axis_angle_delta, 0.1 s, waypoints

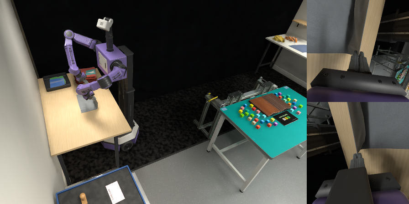R 271 -112 922, -50 20 -84, 85 -10 -52, 2. L 305 144 921, -53 -17 -83, -85 11 52, 6. Base. Camera 761 1651 2219, -47 -60 -65, -83 56 8

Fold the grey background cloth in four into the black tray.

right position: 5.5 -0.4 -4.4; rotation: -0.03 1.00 -0.04 3.7; gripper: 0.0
left position: 5.4 -0.2 -4.3; rotation: 0.05 1.00 0.06 3.6; gripper: 0.0
base: 0.0 0.0 0.0
